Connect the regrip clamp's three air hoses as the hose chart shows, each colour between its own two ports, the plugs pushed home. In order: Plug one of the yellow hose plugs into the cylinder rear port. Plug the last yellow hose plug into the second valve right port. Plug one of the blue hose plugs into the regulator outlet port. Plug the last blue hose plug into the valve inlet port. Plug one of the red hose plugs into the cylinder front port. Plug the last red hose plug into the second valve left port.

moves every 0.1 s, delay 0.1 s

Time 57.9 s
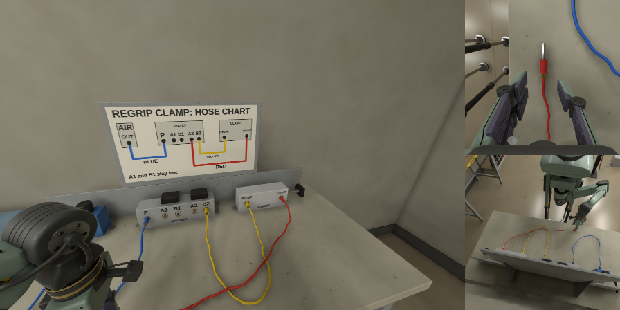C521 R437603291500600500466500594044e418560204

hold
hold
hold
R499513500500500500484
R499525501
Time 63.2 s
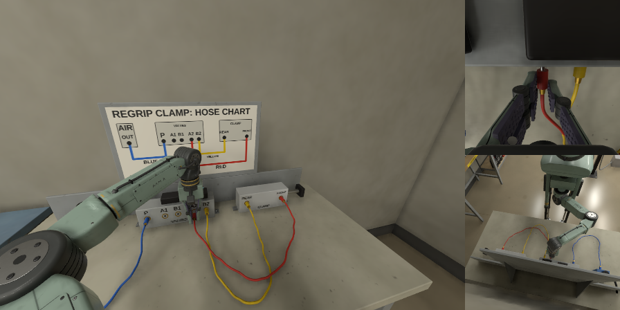C521 R460608371500600499597500524015e420564292

R497501511
R497501512
R497501513
R498500512
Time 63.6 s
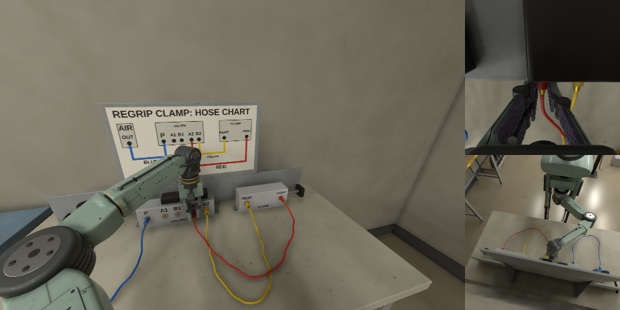C521 R459608375500600498597500524015e422565295

R498500510
R498500509
hold
hold
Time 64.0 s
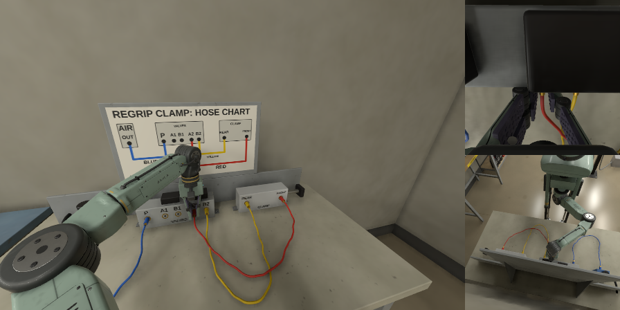C521 R459608376500600497597500524015e423565297

R500500503e499495496
R501500499
R501500498
hold
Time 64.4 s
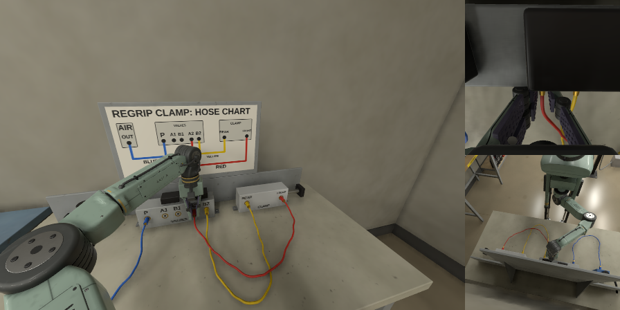C521 R459608375500600499597500524015e423563295

hold
R501500498500500500514
R501500498500500500512
hold
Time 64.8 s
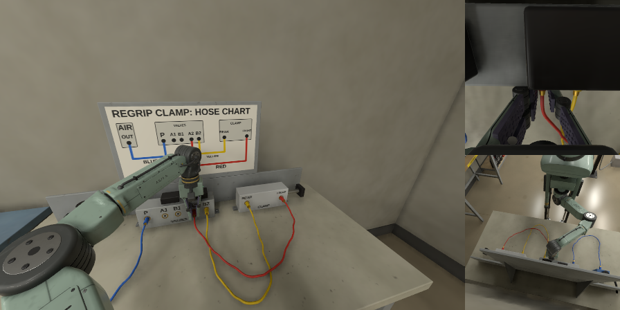C521 R459608375500600500597500524017e423563295

hold
hold
hold
R500494498500500500518
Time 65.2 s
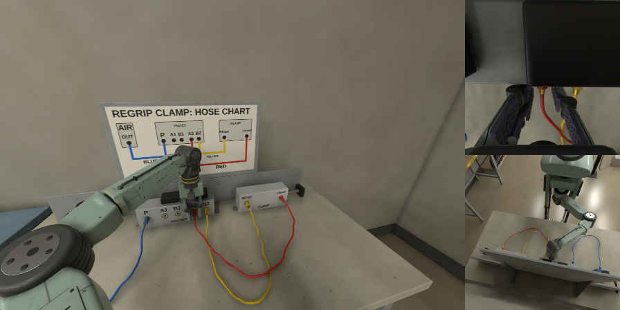C521 R459608375500600500597500524027e422563294

R501483493
R502473488
R502468487
R504469482500500500540e498484487
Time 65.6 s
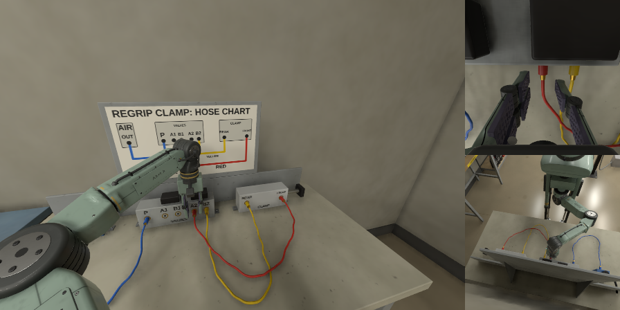C521 R460600372500600500597500524041e422561293

R506476472500500500536e494485481
R508480464e491488476
R508482462e491491476
R508483464e492492478
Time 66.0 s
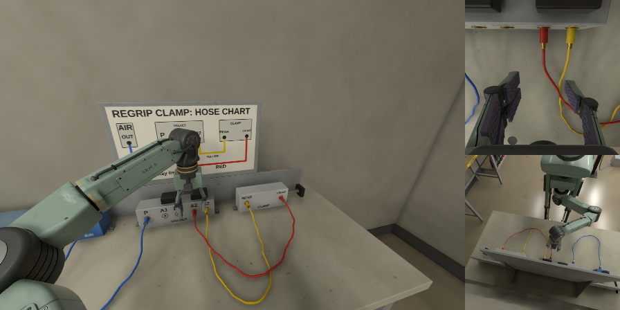C521 R463589359499600501597500524069e420555285

R508485468e494493481
R507487472e495494483
R506490476e496495486
R504493484e498496491
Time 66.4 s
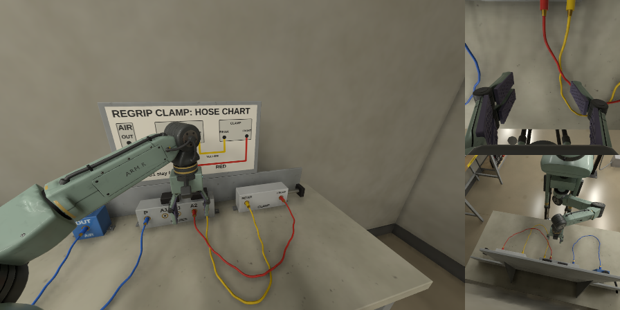C521 R466583346499600501597500524080e417551276

R502497493
hold
hold
hold
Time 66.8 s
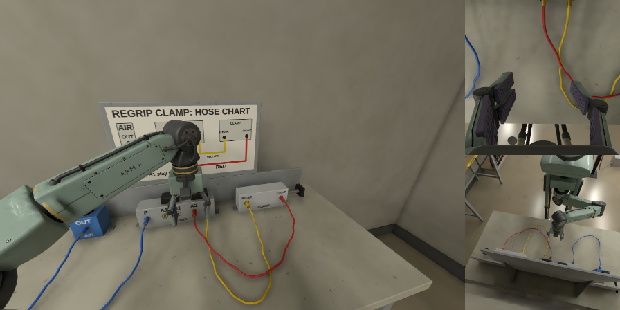C521 R467582343500600500597500524080e417550274

hold
hold
hold
hold
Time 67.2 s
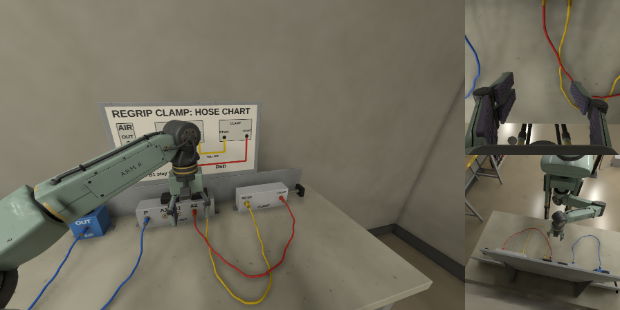C521 R467582343500600500597500524080e417550274

hold
hold
hold
hold
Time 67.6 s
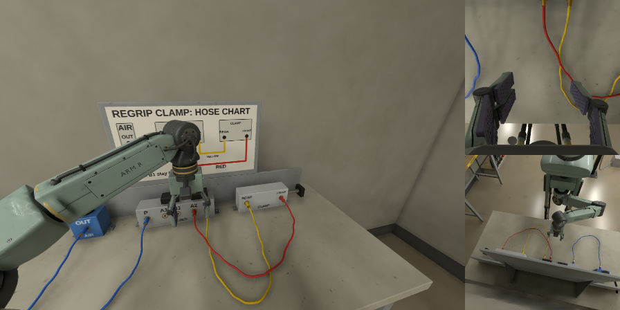C521 R467582343500600500597500524080e417550274

done
